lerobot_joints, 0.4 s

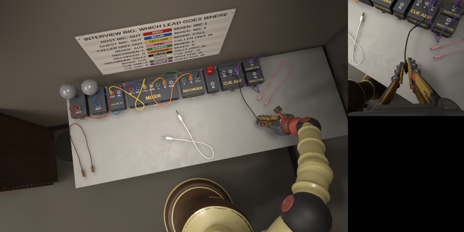R joints 28 9 45 82 35 47 81, 592 -170 130, 24 34 -91, 73 -68 -6, 11. Torso joints 200. Base. Camera 327 219 1294, 21 3 -98, 11 -99 -1
{"j1.pos": 28.2, "j2.pos": 9.0, "j3.pos": 44.8, "j4.pos": 81.9, "j5.pos": 34.6, "j6.pos": 46.8, "j7.pos": 80.7, "grip.pos": 8, "t1.pos": 200.4, "forward.pos": 0.0, "left.pos": 0.0, "turn_left.pos": 0.0}

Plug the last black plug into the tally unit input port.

{"j1.pos": 29.9, "j2.pos": 1.4, "j3.pos": 51.9, "j4.pos": 88.9, "j5.pos": 58.9, "j6.pos": 51.0, "j7.pos": 66.0, "grip.pos": 0, "t1.pos": 200.4, "forward.pos": 0.0, "left.pos": 0.1, "turn_left.pos": 0.0}
